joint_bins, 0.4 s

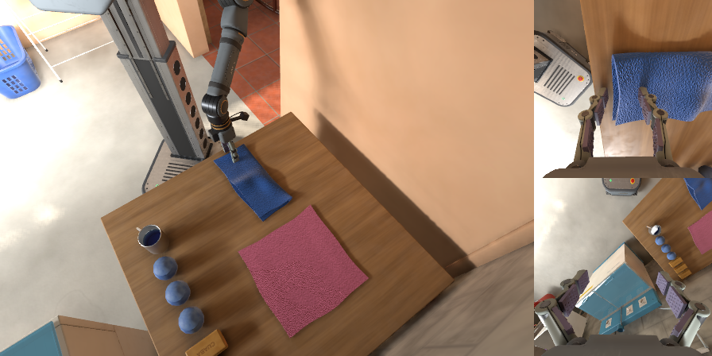R joints 110 -23 3 8 -111 25, 606 28 1371, 0 0 -100, 0 100 0, 106. L joints -43 40 103 26 -53 -29, 212 400 782, 8 9 -99, 68 72 12, 51. Torso joints 869. Camera 805 692 1701, -48 -13 -87, -19 98 -5

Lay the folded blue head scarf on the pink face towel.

125 128 134 127 125 129 255 129 131 127 131 128 128 89 128
